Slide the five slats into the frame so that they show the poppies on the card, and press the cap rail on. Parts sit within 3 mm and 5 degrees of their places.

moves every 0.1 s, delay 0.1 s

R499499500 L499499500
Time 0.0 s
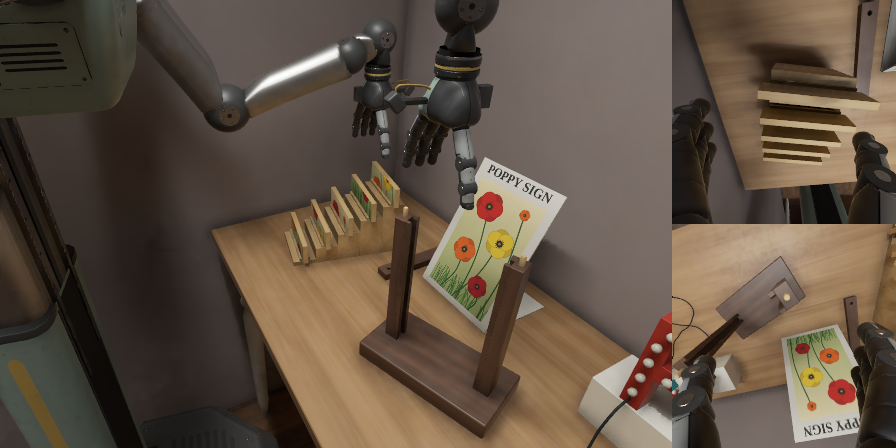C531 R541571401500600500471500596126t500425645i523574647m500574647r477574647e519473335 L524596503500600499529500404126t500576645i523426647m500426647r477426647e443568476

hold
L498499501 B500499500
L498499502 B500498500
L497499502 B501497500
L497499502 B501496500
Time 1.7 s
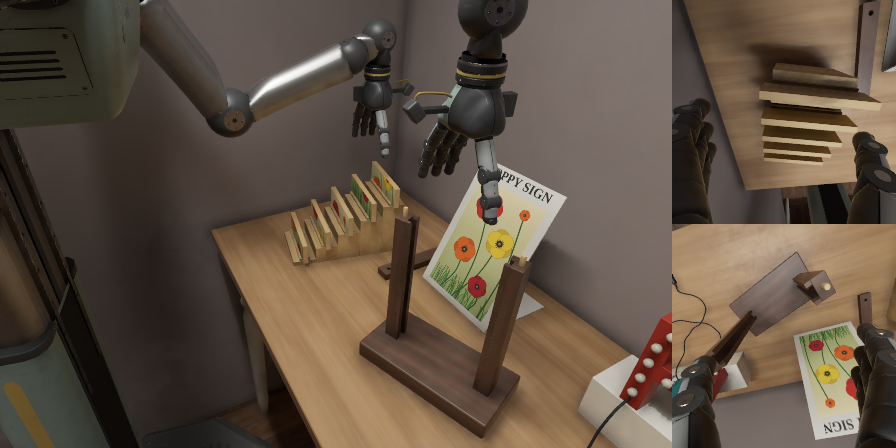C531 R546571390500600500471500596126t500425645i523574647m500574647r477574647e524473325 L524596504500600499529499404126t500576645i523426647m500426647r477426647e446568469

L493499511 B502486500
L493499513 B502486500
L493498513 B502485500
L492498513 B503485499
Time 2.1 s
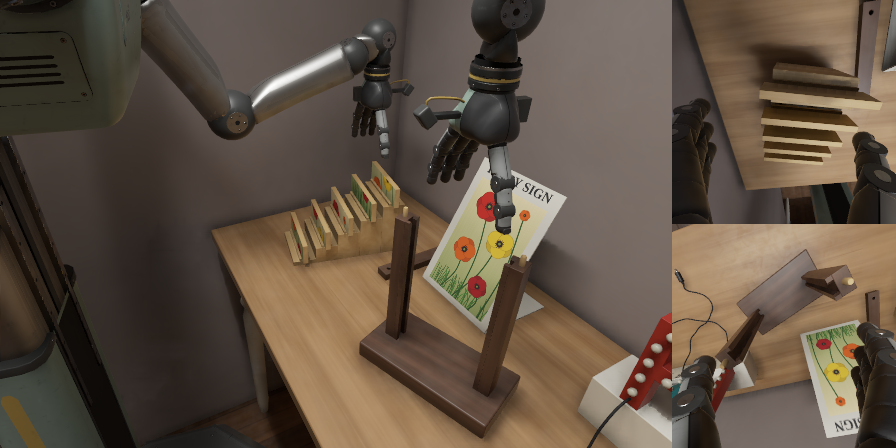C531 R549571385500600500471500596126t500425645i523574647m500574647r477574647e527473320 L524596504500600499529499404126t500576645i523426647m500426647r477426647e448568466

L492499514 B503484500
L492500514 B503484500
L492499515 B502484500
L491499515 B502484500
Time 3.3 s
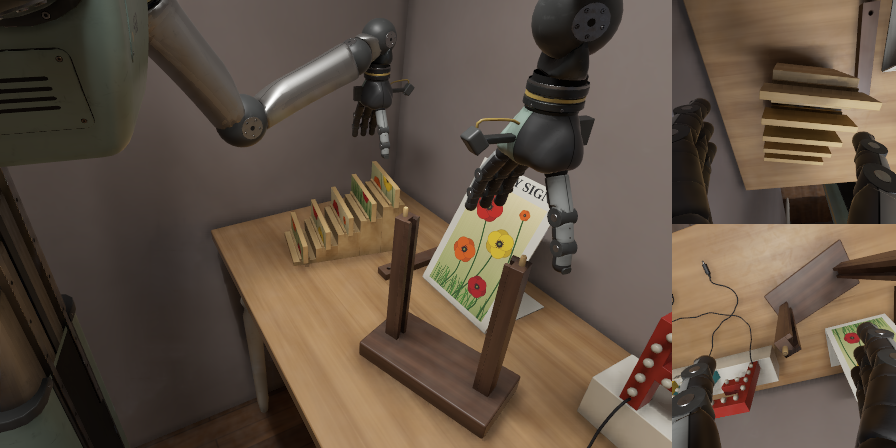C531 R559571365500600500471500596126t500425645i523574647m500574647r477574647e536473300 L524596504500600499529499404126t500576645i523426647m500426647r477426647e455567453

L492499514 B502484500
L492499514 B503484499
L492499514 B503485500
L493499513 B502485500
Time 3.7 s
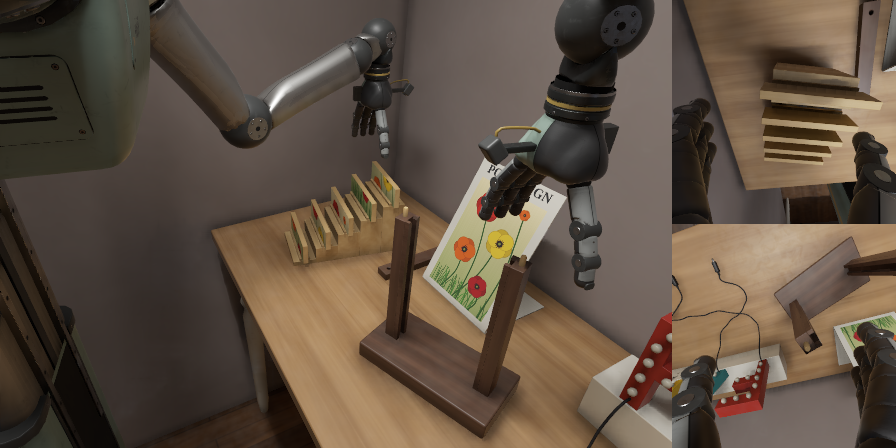C531 R561570359500600500471500596126t500425645i523574647m500574647r477574647e540473293 L524596504500600499529499404126t500576645i523426647m500426647r477426647e458566449

L493499513 B502485500
L492498512 B503486500
L493498511 B503486500
L494499511 B502487500
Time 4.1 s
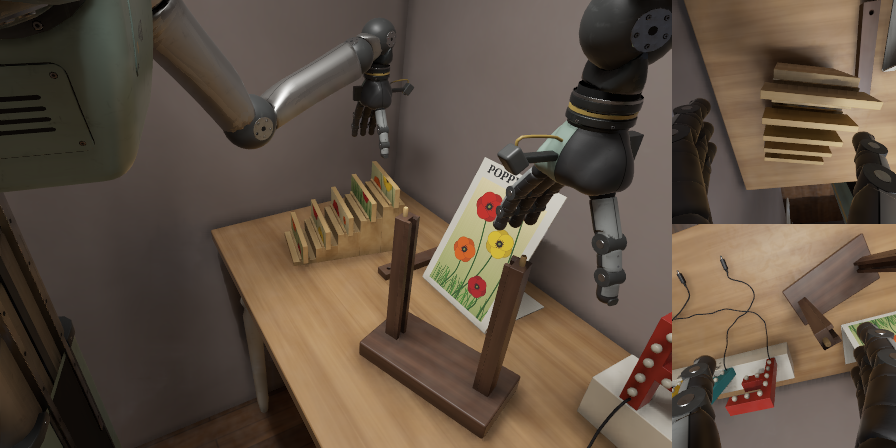C531 R565571352500600500471500596126t500425645i523574647m500574647r477574647e543473288 L524596504500600499529499404126t500576645i523426647m500426647r477426647e460565446

L494499511 B502488500
L493499510 B502489500
L493499510 B502489500
L494499509 B501489500
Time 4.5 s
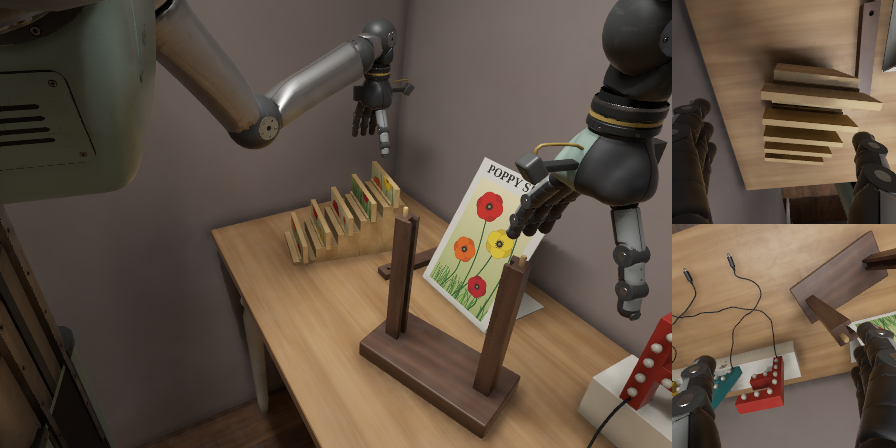C531 R567571348500600500471500596126t500425645i523574647m500574647r477574647e545473283 L524596505500600499529499404126t500576645i523426647m500426647r477426647e463564443

L495499508 B501490500
L495499506 B502491500
L495499506 B502492500
L496499506 B501493500
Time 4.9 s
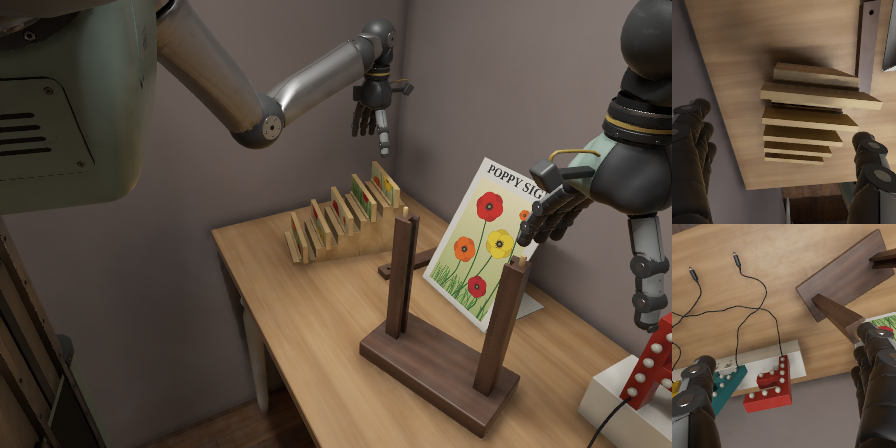C531 R569570344500600500471500596126t500425645i523574647m500574647r477574647e547473279 L524596504500600499529499404126t500576645i523426647m500426647r477426647e464563441

L497499505 B501494500
L497499504 B501494500
L497499503 B501495500
L497498502 B500496500
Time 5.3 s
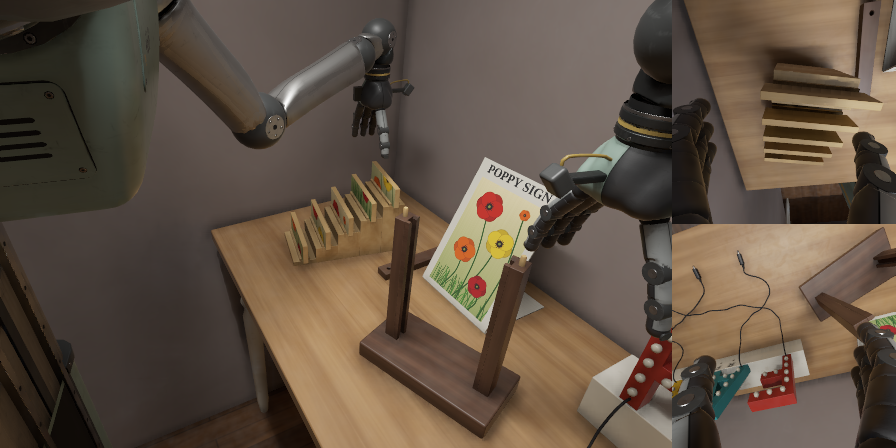C531 R570571341500600500471500596126t500425645i523574647m500574647r477574647e548473276 L524596504500600499529499404126t500576645i523426647m500426647r477426647e466563440

L498498502
L498499501 B500498500
hold
hold
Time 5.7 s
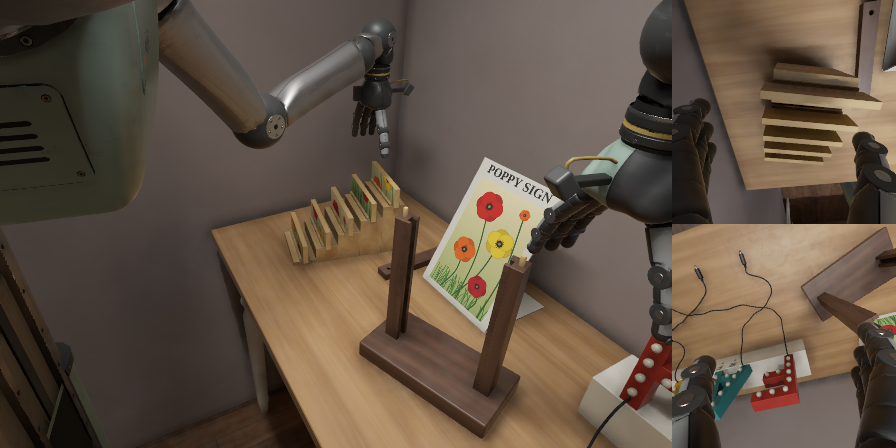C531 R571571340500600500471500596126t500425645i523574647m500574647r477574647e549473275 L524596504500600499529499404126t500576645i523426647m500426647r477426647e466562439

hold
R499499499500498500500 L499499499500502500500t500497500i500503500m500503500r500503500
R500499499501497500500 L500499499501505499500t500494500i500506500m500506500r500506500
R501499500501495501500 L501498498501507498500t500491500i500509500m500509500r500509500
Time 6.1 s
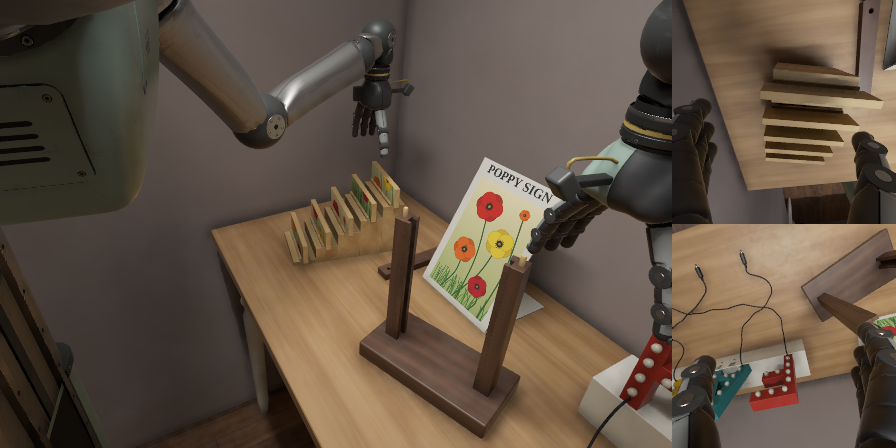C531 R571571340500600500469500595126t500425645i523574647m500574647r477574647e549473275 L524596504500600500526500404126t500574645i523428647m500428647r477428647e466562439

R501499500501493502500 L501498498501509498500t500490500i500510500m500510500r500510500
R502499500502492502500 L502498498501512498500t500490500i500510500m500510500r500510500
R502499500502491502500 L502498497502515498500t500492500i500511500m500511500r500511500
R502499501502490502500 L502498497503515498500t500494500i500511500m500511500r500511500
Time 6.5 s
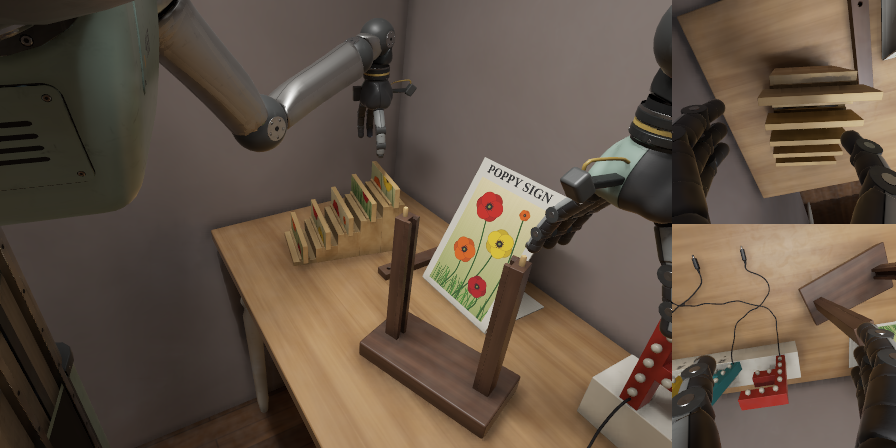C531 R572570341497600502459497591126t500425645i523574647m500574647r477574647e549473275 L525596504503600501510501401105t500563645i523440647m500440647r477440647e466563437

R502498501503489502500 L502498498502515498500t500494500i500511500m500511500r500511500
R502498501503489502500 L502498497502515498500t500493500i500511500m500511500r500511500
R503499501503490502500 L503499497503516498500t500493500i500511500m500511500r500511500
R502499501502490502500 L502499497503515499500t500492499i500512500m500511500r500511500
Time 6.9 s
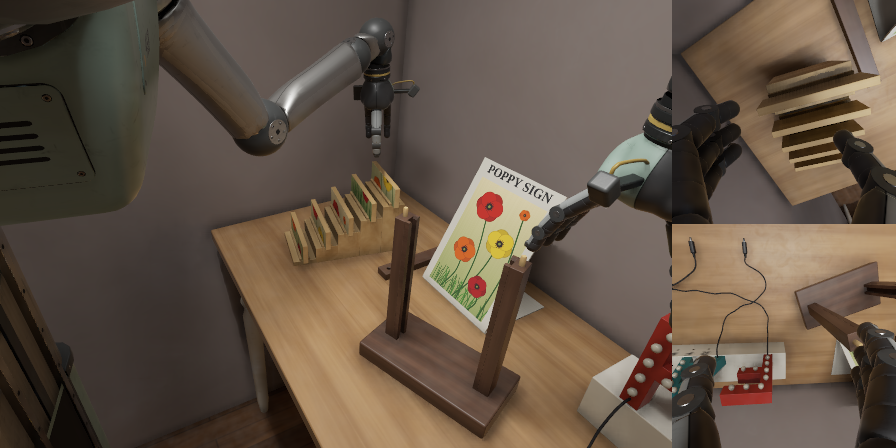C531 R573570342493600505445492583126t500425645i523574647m500574647r477574647e549473275 L526595503507600504487504401085t500556646i523453647m500453647r477453647e467564435

R502499501502490502500 L502499498503515499500t500491499i500512500m500512500r500512500
R502498501503490501500 L503499498503515498500t500490500i500512500m500512500r500512500
R502498501503490501500 L503498497502515498500t500490500i500512500m500512500r500512500
R502498501503490502500 L502498497503515498500t500490500i500511500m500511500r500511500
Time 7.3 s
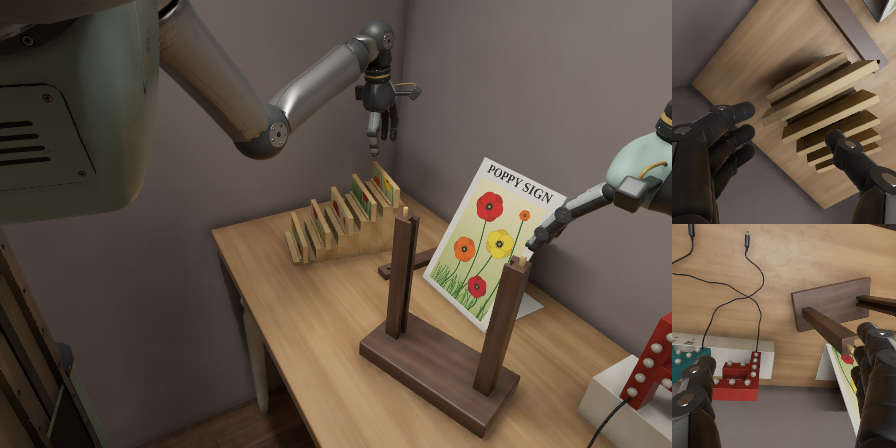C531 R575570343489599507433487573126t500425645i523574647m500574647r477574647e549473275 L528596503510599506465509407063t500547645i523467647m500466647r477466647e467565433

R502499501503490502500 L502498498504515499500t500490500i500506500m500506500r500506500
R502499501504490501500 L502499498503515499500t500489500i500504500m500505500r500505500
R502499501504490501500 L503499498503516499500t500488500
R501499501503490501500e500498507 L503498498504516499500t500488500
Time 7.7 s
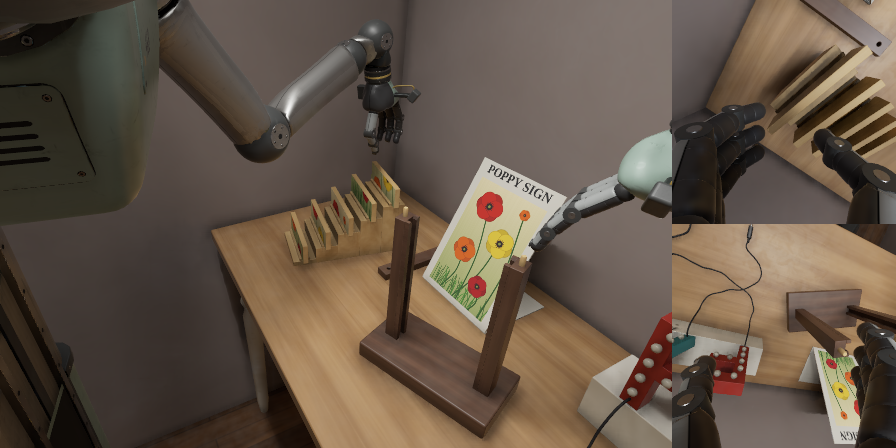C531 R576569344485598511423482561126t500425645i523574647m500574647r477574647e549473276 L530595502513599508444514418043t500536645i523475647m500475647r477475647e468565431

R502499502503490501500 L503497498504515499500t500494499i500504499m500504499r500504499
R502499502504490501500 L503497499504514499500t500499500i500501500m500500499r500500499
R501499501504490501500 L503498498504515499500t500498500m500499500r500499500
R502499501504490501500 L502498497504515499500t500497500i500499500
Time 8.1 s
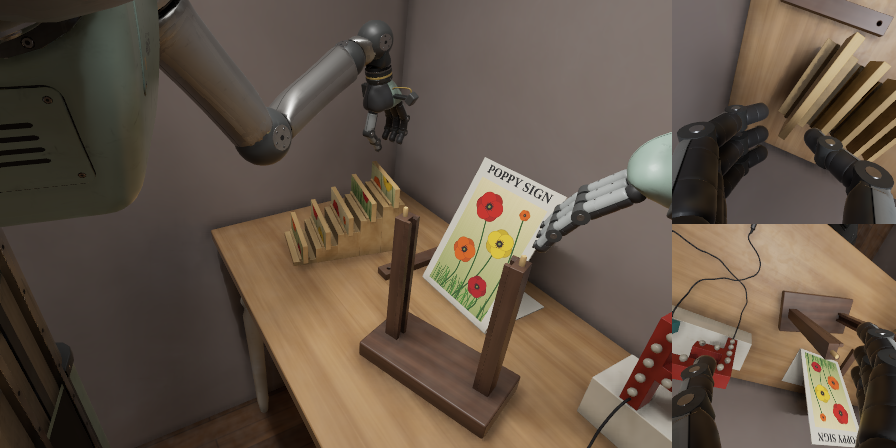C531 R577569345482597513415478548126t500425645i523574647m500574647r477574647e549472277 L531595502517598511427520434033t500529645i523477647m500477646r477477646e469566429

R502498501504490501500 L502497498504515499500
R501499501504490501500 L502498499505515499500
R501499501504490501500 L503498498505515499500
R502500501504490501500 L502498497505515500500
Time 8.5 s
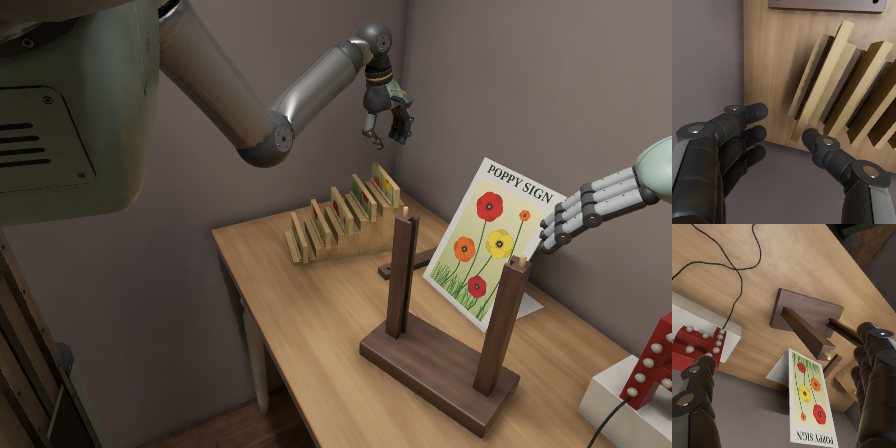C531 R578569346478596516409474532126t500425645i523574647m500574647r477574647e549472279 L533594502521597513414524455032t500526645i523476647m500476647r477476647e470566427

R502499501504490501500 L503498498505514500500
R501499501505490501500 L503499498505514500500
R502499501505490500500 L502499497505515499500
R502499500504491500500 L501499496505515499500
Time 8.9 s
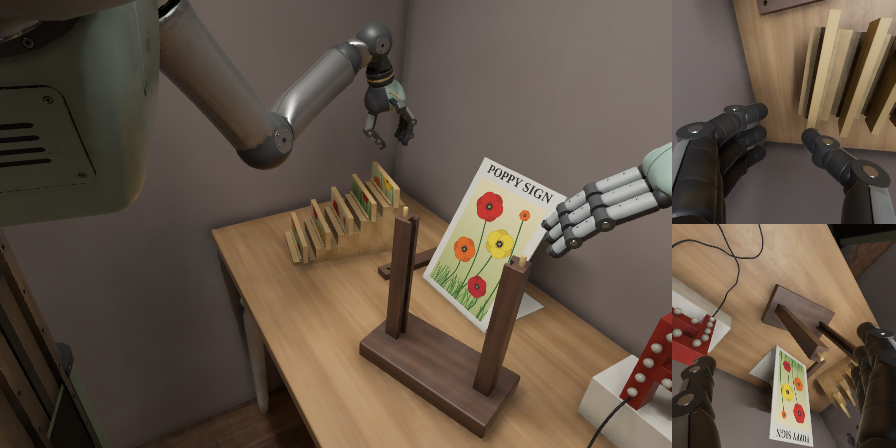C531 R579569347474595518406471516126t500425645i523574647m500574647r477574647e549472280 L535594501524596515407527477032t500526645i523476647m500476647r477476647e470567426

R502498500504491500500 L502499497505515500500
R502498501505490500500 L502498499506514500500
R502499501505490500500 L501498499506514500500
R502499501505491500500 L501498498506514501500
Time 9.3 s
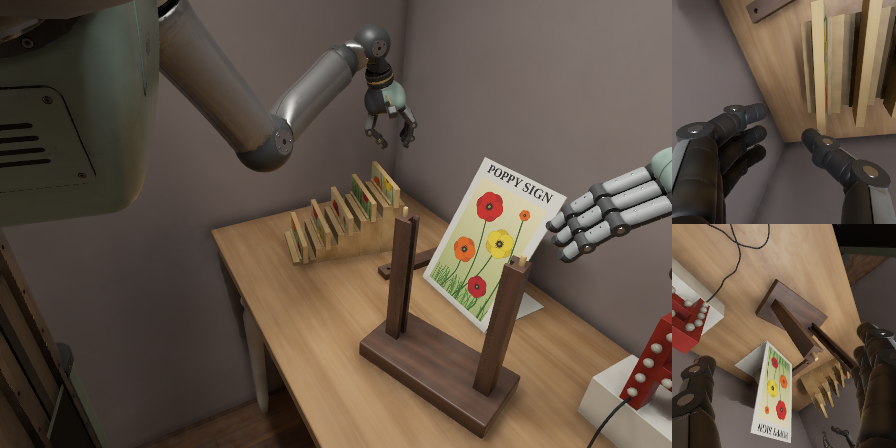C531 R581569348471593521405470500126t500425645i523574647m500574647r477574647e549472282 L536594500528594518404528501032t500526645i523476647m500476647r477476647e470567425

R502498501505491501500 L503498498506514500500
R502498501505490500500 L503498497506515500500
R502499501505490500500 L503499497506515501500
R502499500506491500500 L503498498506514501500
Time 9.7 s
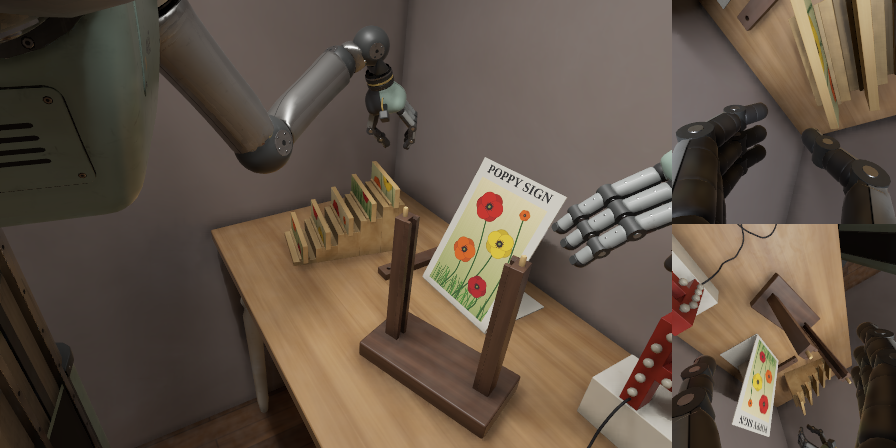C531 R582568349467592523406470485126t500425645i523574647m500574647r477574647e549473284 L537594500531593519406527522032t500526645i523476647m500476647r477476647e470567424

R502499500506491500500 L502498498507514500500
R503499501505491500500 L502498497507514500500
R502499502505491500500 L502498497507514501500
R502498502506491499500 L502498498507514501500
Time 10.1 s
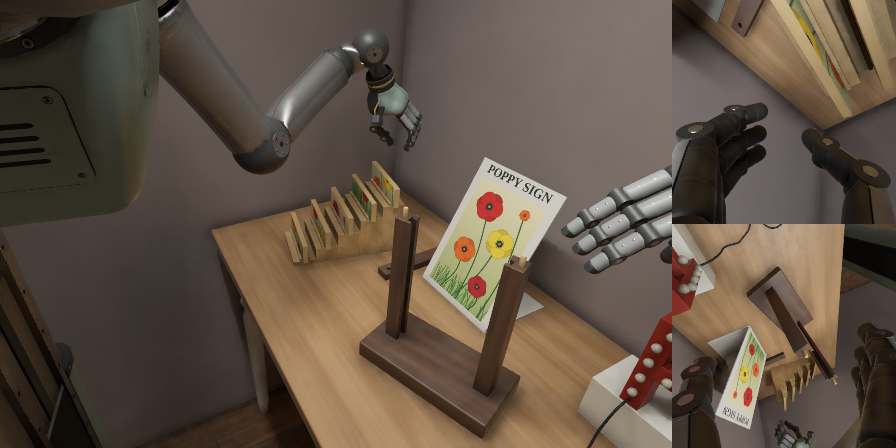C531 R584568350463589525410472468126t500425645i523574647m500574647r477574647e549473287 L539593499535591522414521547032t500526645i523476647m500476647r477476647e469568424

R502498501506491499500 L502498498507514501500
R501498501506491500500 L502498498507513501500
R502499501506491500500 L503498498507513501500e493498512
R502499501506491499500 L503499498507514501500
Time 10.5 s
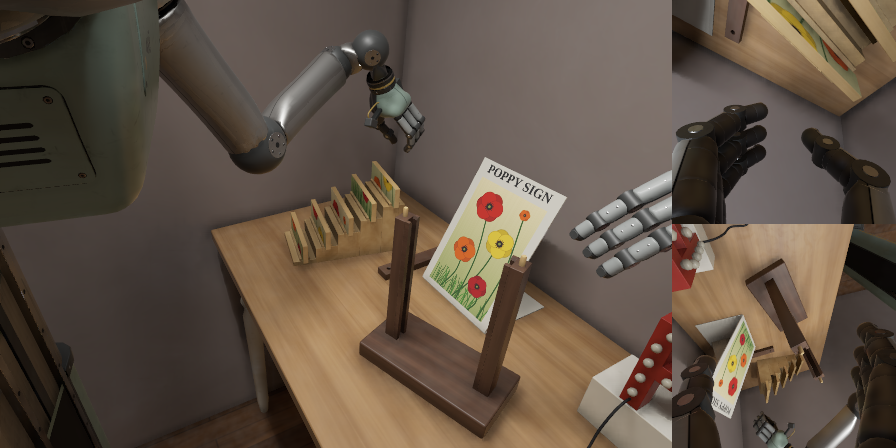C531 R585568351460587528415476453126t500425645i523574647m500574647r477574647e549474289 L541593499538589525426514565032t500526645i523476647m500476647r477476647e467568426

R502499501506491499500 L502499499507514501500
R501499501506491499500 L502498498508514501500
R501499501507492499500 L502497498508513501500
R502499501507492499500 L502498498508513501500
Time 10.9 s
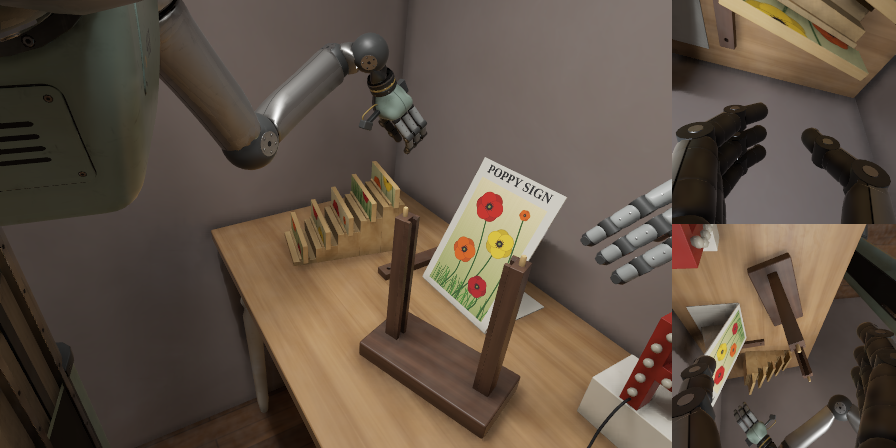C531 R586567352457585530422482440126t500425645i523574647m500574647r477574647e550475291 L542593499541587527441503581032t500526645i523476647m500476647r477476647e463568430

R502499500506491499500 L503498498508513501500
R502498501506491499500 L503499498508513502500
R502498501507492499500 L502498498508514502500
R502499501507492499500 L502497498508513501500
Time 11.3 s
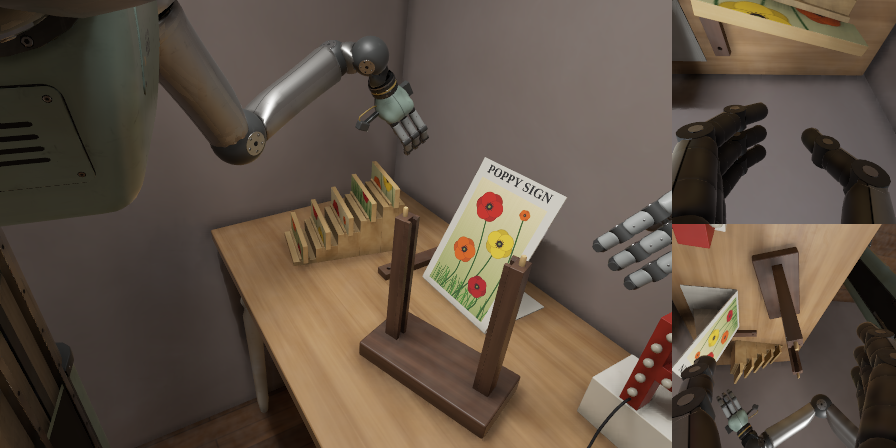C531 R588567353454583532430488430126t500425645i523574647m500574647r477574647e550476293 L544593498544585528456493589032t500526645i523476647m500476647r477476647e457568435

R501499501507492499500 L502498497508513501500
R500499501506493499500 L501498497507511502500
R500500500505494499500 L501497498506509501500
R501500500504496499500 L501498498505507501500
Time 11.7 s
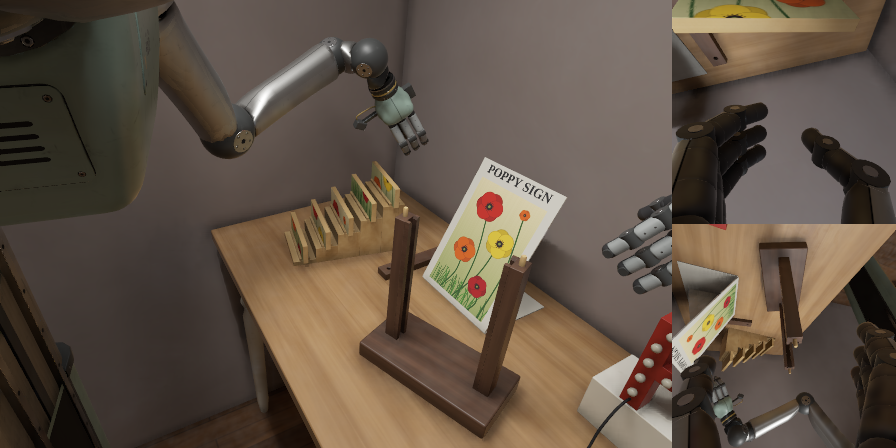C531 R589567354451580534440497420126t500425645i523574647m500574647r477574647e550478295 L545593498547583530476480595032t500526645i523476647m500476647r477476647e451567440

R500499499503498500500 L500498499503505501500
L499498499502502500500
hold
R499499499
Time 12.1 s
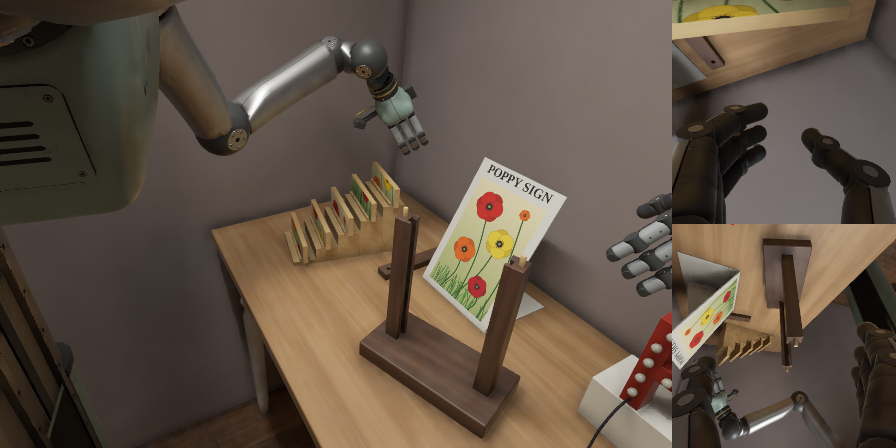C531 R589567354450579536442500418126t500425645i523574647m500574647r477574647e550479295 L546592498548582531481475595032t500526645i523476647m500476647r477476647e448567442

hold
hold
R498499499500499500500
L499498498
L498497497
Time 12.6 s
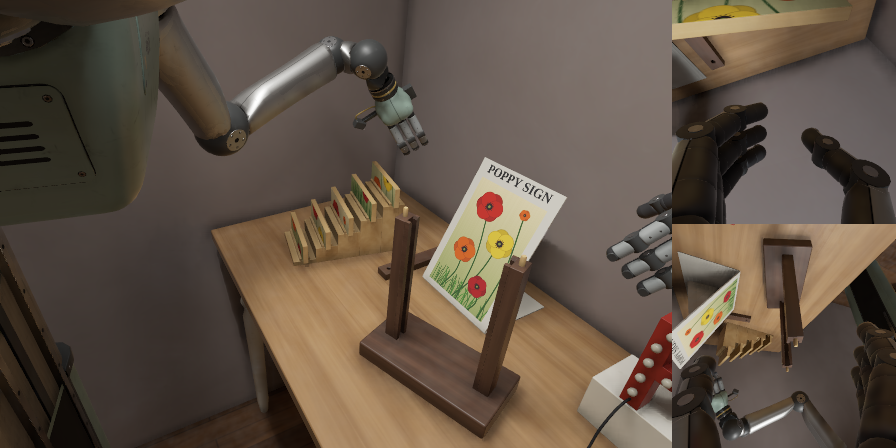C531 R589567354450579535443500418126t500425645i523574647m500574647r477574647e550479295 L545592498549582531481475595032t500526645i523476647m500476647r477476647e448567442

R499499498
hold
hold
hold
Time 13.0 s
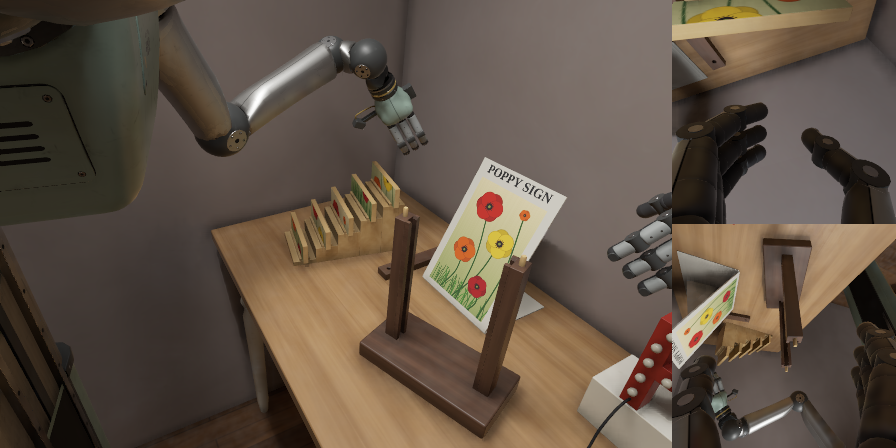C531 R589567354449579535443500418126t500425645i523574647m500574647r477574647e550479295 L545592497549582531481475595032t500526645i523476647m500476647r477476647e448567441

Le500497505
L500498499e493491517
Le487484527
Le485481530
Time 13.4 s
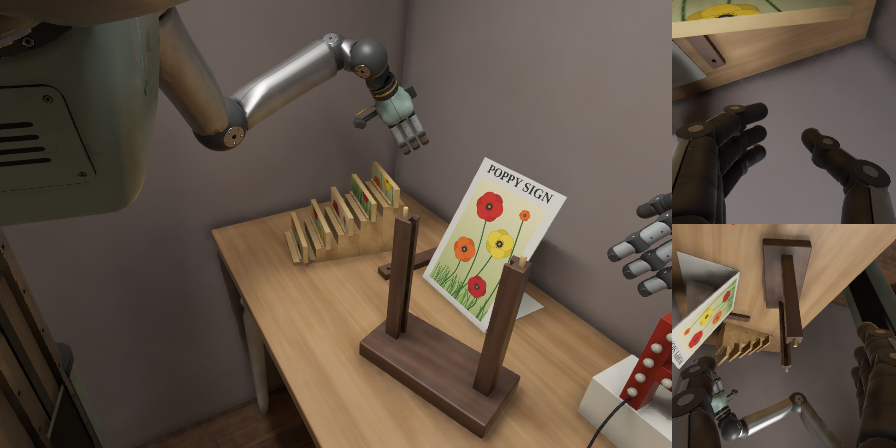C531 R589567354449579535443500418126t500425645i523574647m500574647r477574647e550479295 L546592497548582531481475595032t500526645i523476647m500476647r477476647e447566444

Le486479530
Le488477530
Le489475528
Le491473526
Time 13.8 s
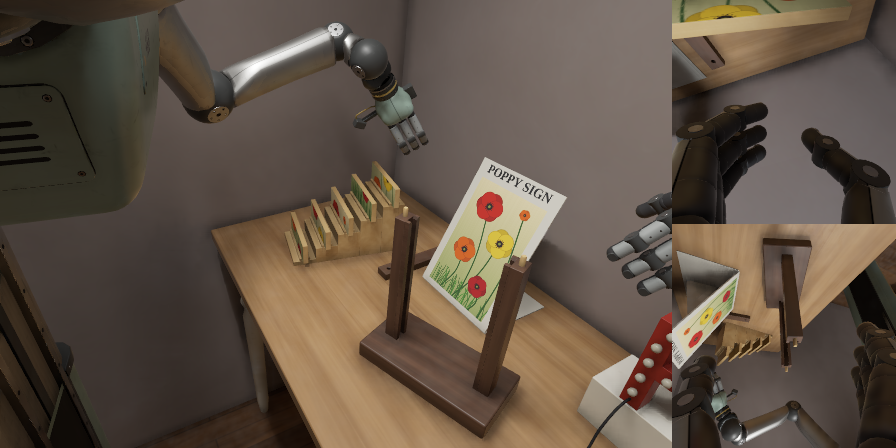C531 R589567354449579535443500418126t500425645i523574647m500574647r477574647e550479295 L545592497548582531481475595032t500526645i523476647m500476647r477476647e440557457

Le493472525
Le495471524
Le497471521
Le498472518
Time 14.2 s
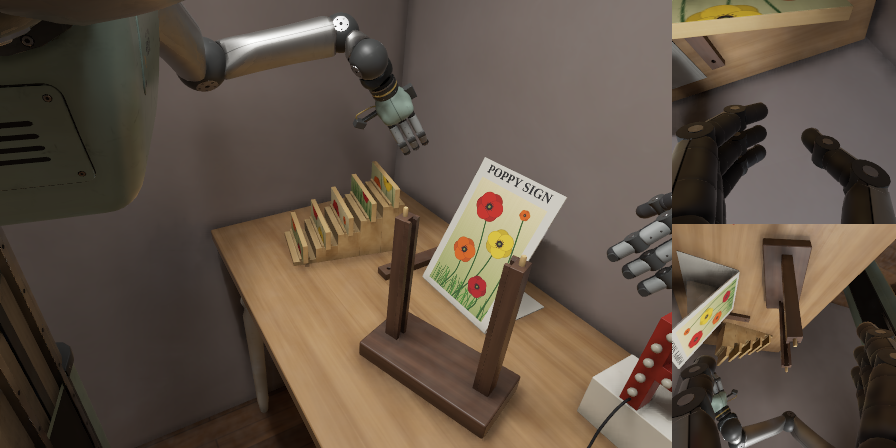C531 R589567354449579535443500418126t500425645i523574647m500574647r477574647e550479295 L545592497548582531481475595032t500526645i523476647m500476647r477476647e435544469

Le501473516
Le502473515
Le503475512
Le504477510
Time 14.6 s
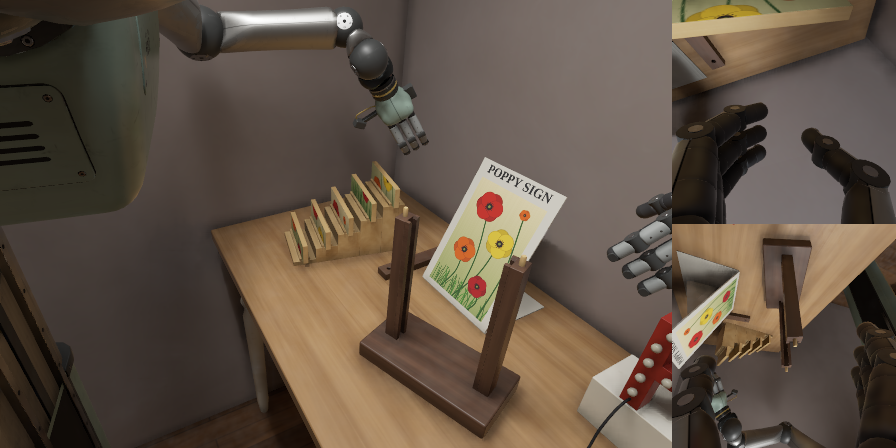C531 R589567354449579535443500418126t500425645i523574647m500574647r477574647e550479295 L545592497548582531481475595032t500526645i523476647m500476647r477476647e434532476

Le505478509
Le505481507
Le506481506
L499499498e506482505
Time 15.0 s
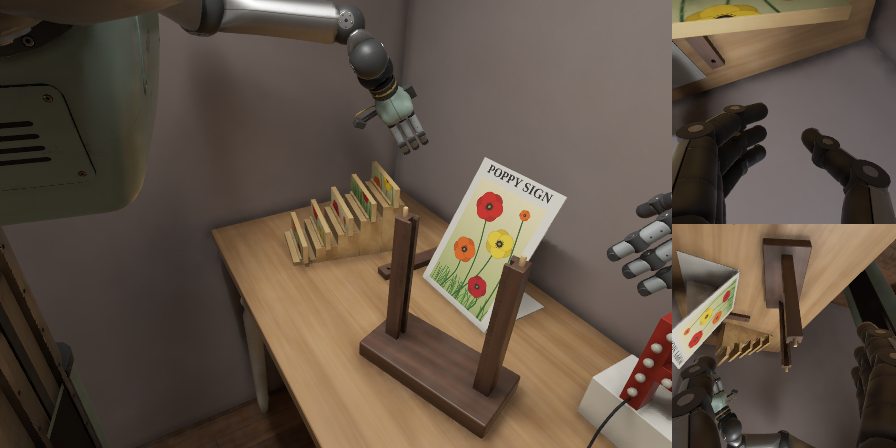C531 R589567354449579535443500418126t500425645i523574647m500574647r477574647e550479295 L545592497548582531481475595032t500526645i523476647m500476647r477476647e435521481

Le506484504
Le507487503
Le507486503
Le507485503
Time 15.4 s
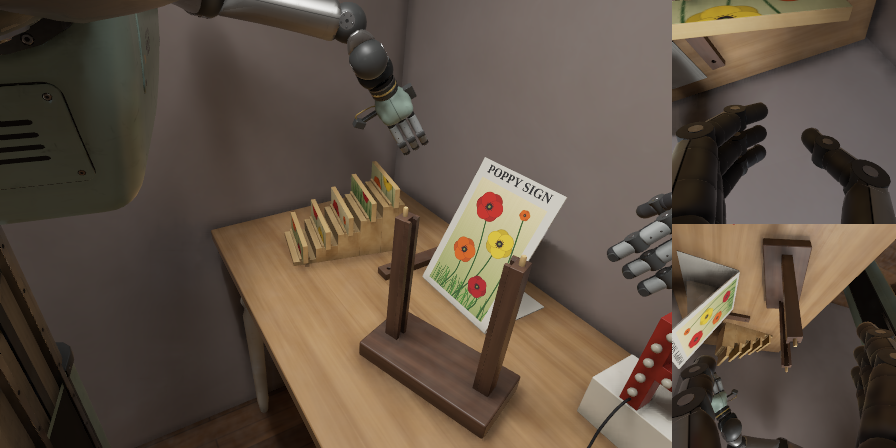C531 R589567354449579535443500418126t500425645i523574647m500574647r477574647e550479295 L545592497548582531481475595032t500526645i523476647m500476647r477476647e436514483

Le508487502
Le507487502
Le509487501
hold
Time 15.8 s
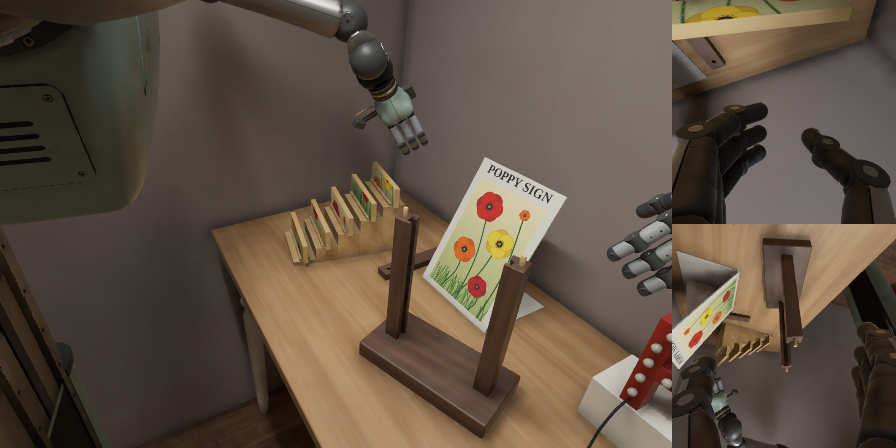C531 R589567354449579535443500418126t500425645i523574647m500574647r477574647e550479295 L545592497549582531481475595032t500526645i523476647m500476647r477476647e439507484

hold
hold
hold
L497499498500503501500t500498500i500501500m500502500r500502500
L495499497501505502500t500497500
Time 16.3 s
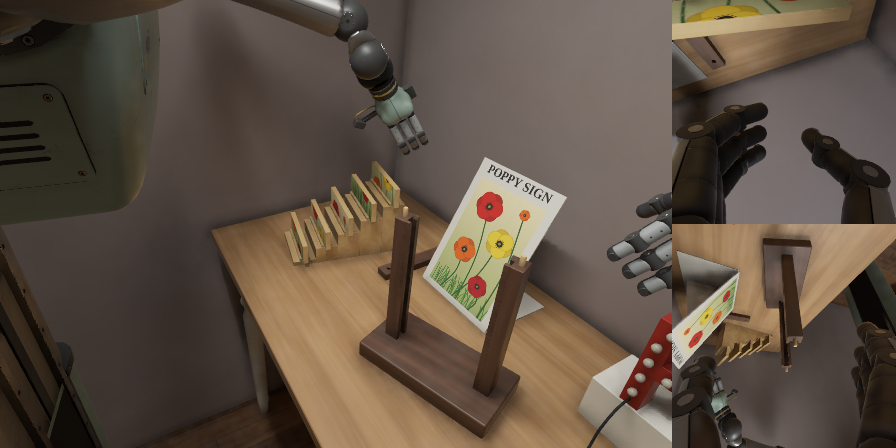C531 R589567354449579535443500418126t500425645i523574647m500574647r477574647e550479295 L545592497548582531481475595032t500526645i523476647m500476647r477476647e439505484

L493499496502507503500t500493498i500504499m500504499r500504499
L491500495502510504500t500498500i500501500m500501500r500501500
L489501494502512505500t500501500
L487501494502514505500
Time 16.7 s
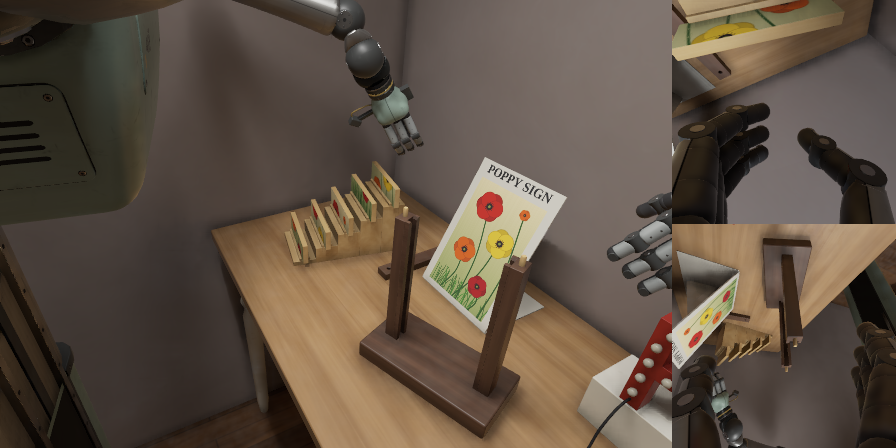C531 R589567354449579535443500418126t500425645i523574647m500574647r477574647e550479295 L543592496548583527493473596025t500521644i523479646m500479646r477479646e437504484

L486500493503515506500
L484500492503516507500t500501500
L484500492503517507500
L485499493503517506500
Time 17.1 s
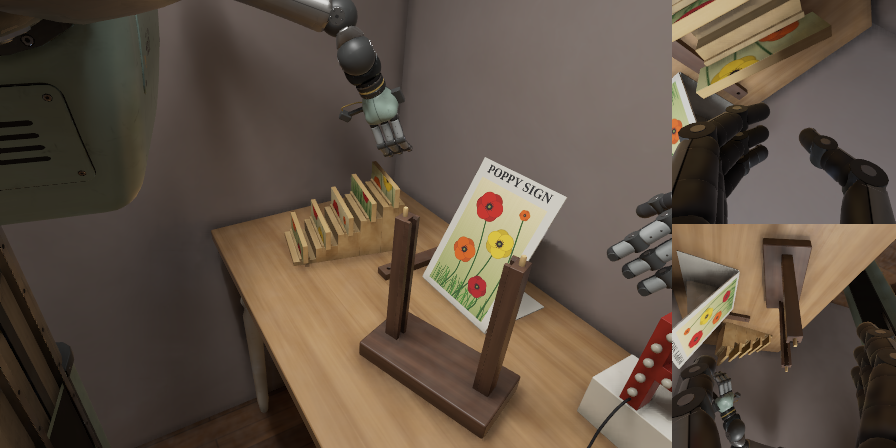C531 R589567354449579535443500418126t500425645i523574647m500574647r477574647e550479295 L537593493545587520517470594028t500524645i523478646m500478647r477478647e434503485

L486499494503517506500
L486500493503517507500
L486502492503517507500
L486503492504516507500
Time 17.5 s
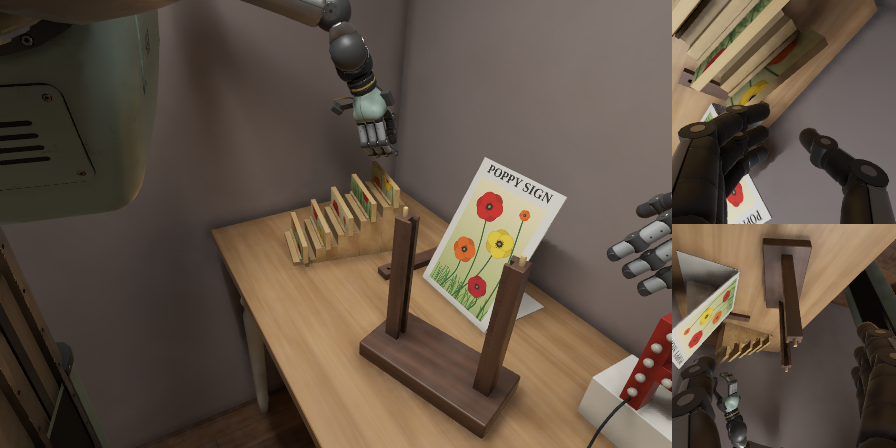C531 R589567354449579535443500418126t500425645i523574647m500574647r477574647e550479295 L531594491541590513544468584028t500524645i523478646m500478647r477478647e431501485

L485504492504516507500
L486504493503516507500
L487506494503517507500
L489507494503517507500e510499500
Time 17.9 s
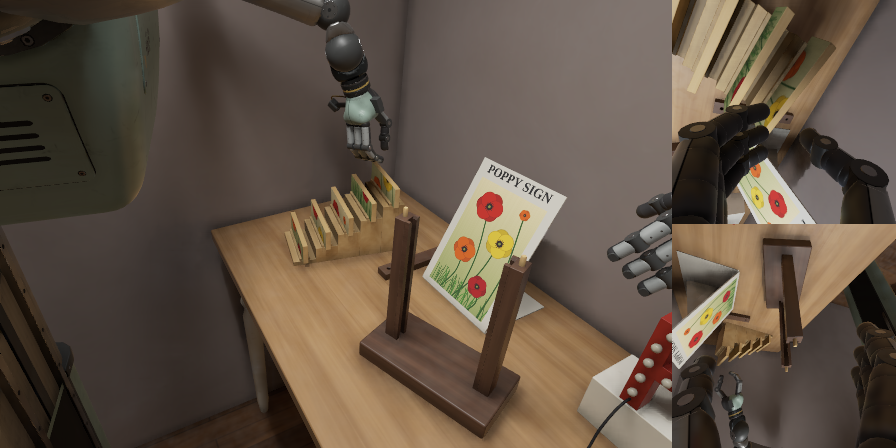C531 R589567354449579535443500418126t500425645i523574647m500574647r477574647e550479295 L524596488534594508566470569028t500524645i523478646m500478647r477478647e430501485

L490509494503516506500
L491510494503516506500
L491511494503517507500
L494511496503516507500
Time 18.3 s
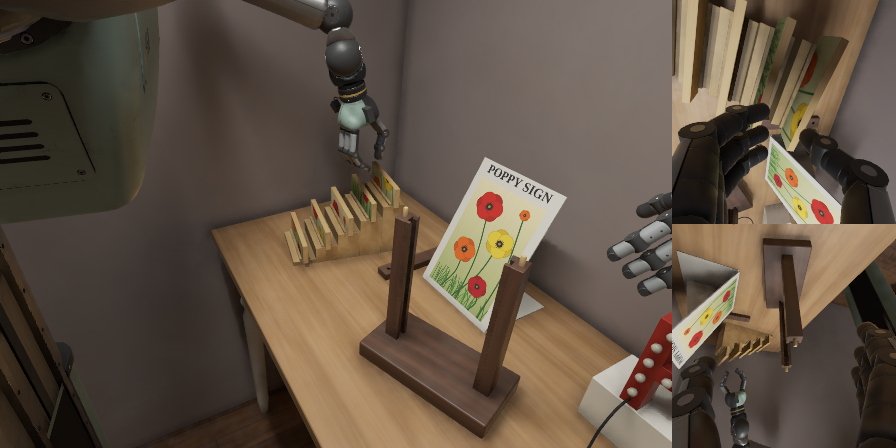C531 R589567354449579535443500418126t500425645i523574647m500574647r477574647e550479295 L520600486526596505584475548028t500524645i523478646m500478647r477478647e433501485

L495513497503514506500
L496514497503512505500
L497514497502507503500
L498512498
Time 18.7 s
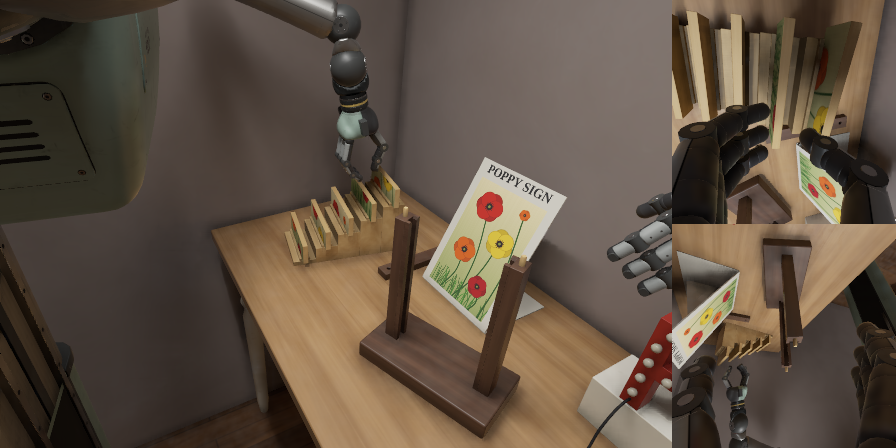C531 R589567354449579535443500418126t500425645i523574647m500574647r477574647e550479295 L518607484518598504595482527028t500524645i523478646m500478647r477478647e438503484

L499510499
L500507499
L499504499
L499503499
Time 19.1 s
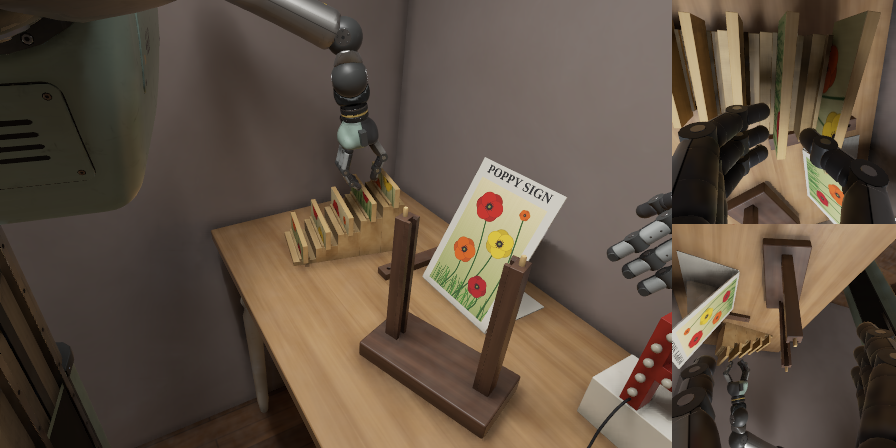C531 R589567354449579535443500418126t500425645i523574647m500574647r477574647e550479295 L518612484517598504595483525028t500524645i523478646m500478647r477478647e440505484

hold
hold
hold
L499500499
L500502499
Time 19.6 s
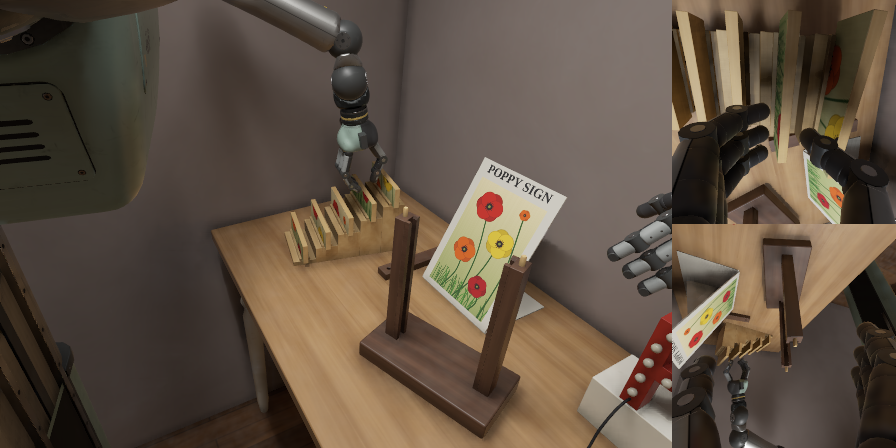C531 R589567354449579535443500418126t500425645i523574647m500574647r477574647e550479295 L518613484517598504595483525028t500524645i523478646m500478647r477478647e440505484

L500504499
L500505499
L500505498
L500504498
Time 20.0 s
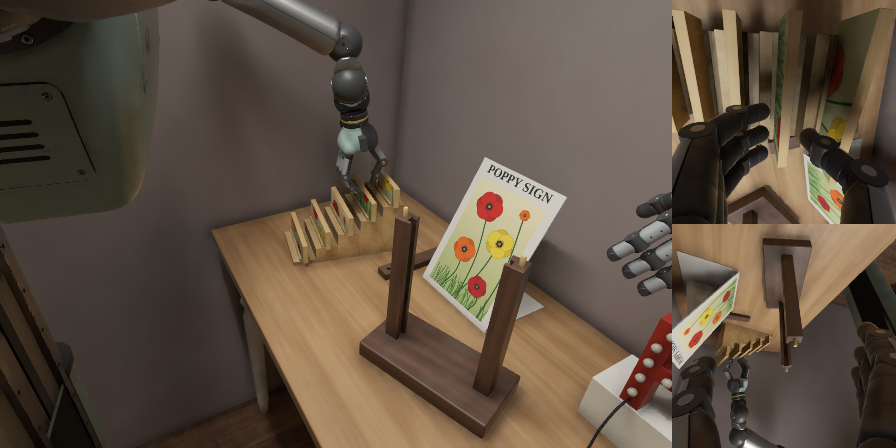C531 R589567354449579535443500418126t500425645i523574647m500574647r477574647e550479295 L518615485517598504595483525028t500524645i523478646m500478647r477478647e441506484

L500504499
L500504499500499500500
L499504498
L499504498
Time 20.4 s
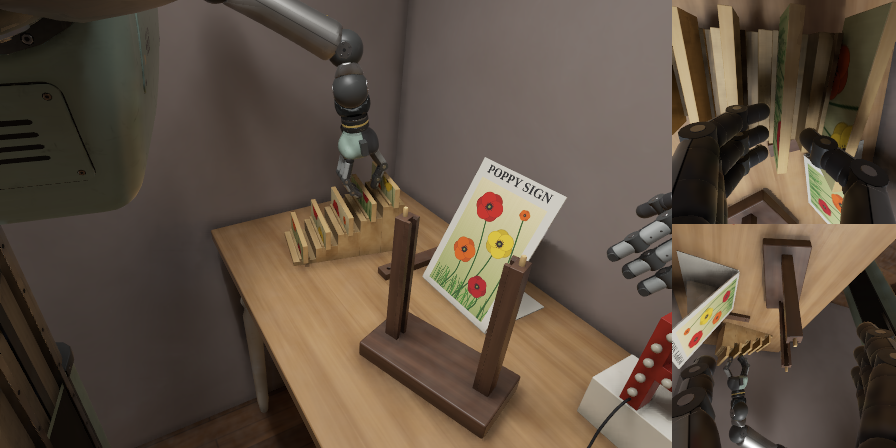C531 R589567354449579535443500418126t500425645i523574647m500574647r477574647e550479295 L518617484517598504595483526028t500524645i523478646m500478647r477478647e442507483

L499505498
L499504498
L499504499
L499505500
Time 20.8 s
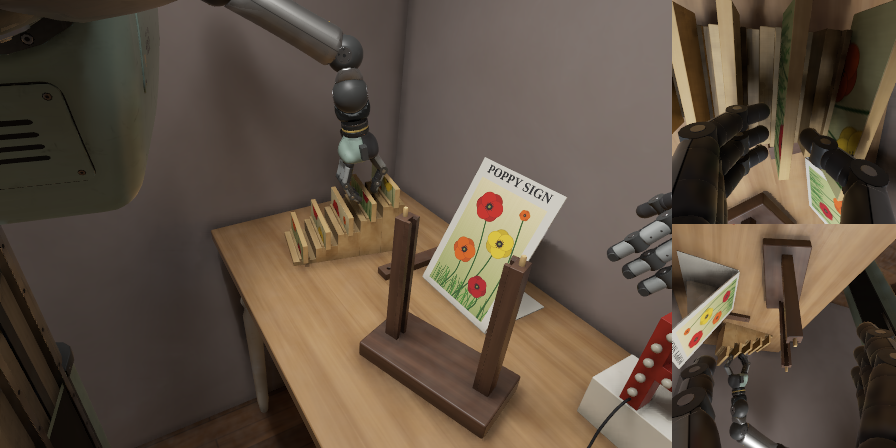C531 R589567354449579535443500418126t500425645i523574647m500574647r477574647e550479295 L518620484517598504595483526028t500524645i523478646m500478647r477478647e443508483

L499505499
L499504498
L499502499
hold
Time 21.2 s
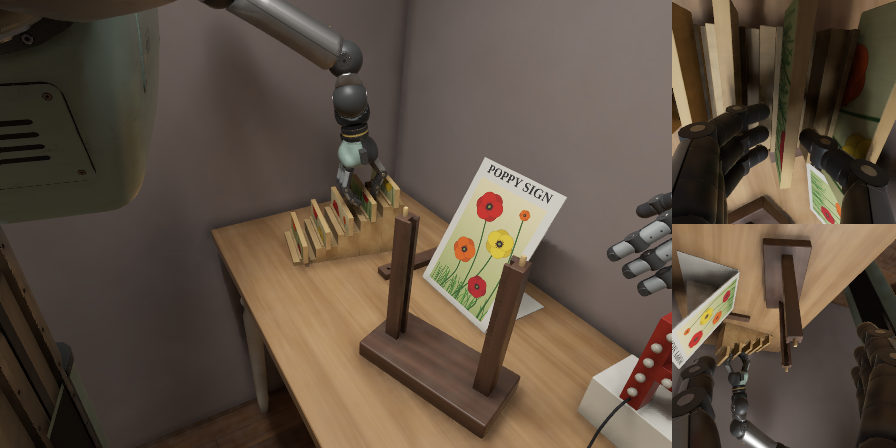C531 R589567354449579535443500418126t500425645i523574647m500574647r477574647e550479295 L518622484517598504595483526028t500524645i523478646m500478647r477478647e444509483

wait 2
Lt500497500i500503500m500504500r500504500
Lt500496500i500505500m500505500r500505500
Lt500496500m500505500r500505500
Lt500496500i500505500m500505500r500505500
